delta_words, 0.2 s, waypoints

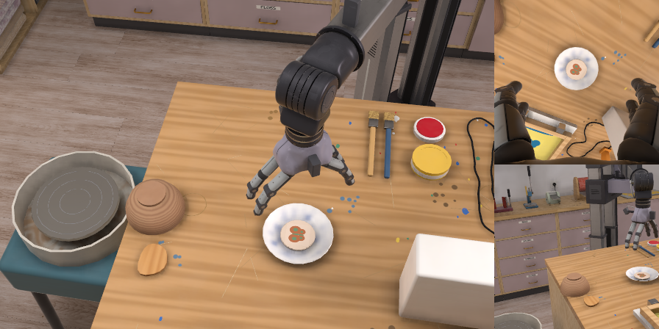R 64 844 595, 0 100 0, 94 0 34, 126, tips 18 -87 138, 18 87 139, -18 87 139, -18 -87 139. Camera 1007, -3 79 61, 100 4 0

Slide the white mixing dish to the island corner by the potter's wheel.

R down 16t500500500i500501500m500501500r500499500
